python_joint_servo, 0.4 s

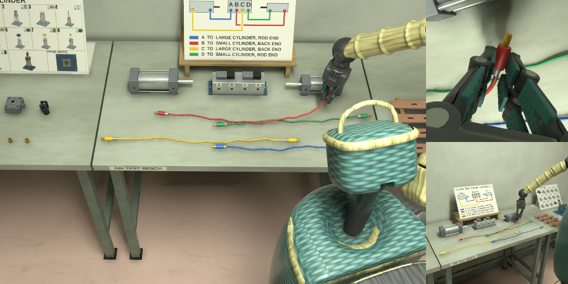R joints 146 32 12 111 -49 -43 80, 703 -330 93, 7 2 -100, -76 -64 -7, 15. Torso joints 587. Base. Camera -388 500 1476, 58 -20 -79, -32 -95 1
arm.servo_j([2.543, 0.558, 0.212, 1.938, -0.862, -0.748, 1.394])
arm.gripper.move(0.015)
torso.move(0.587)
base.move(0.000, 0.000, 0.000)

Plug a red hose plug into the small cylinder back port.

arm.servo_j([2.535, 0.701, 0.234, 1.920, -0.971, -0.890, 0.929])
arm.gripper.move(0.000)
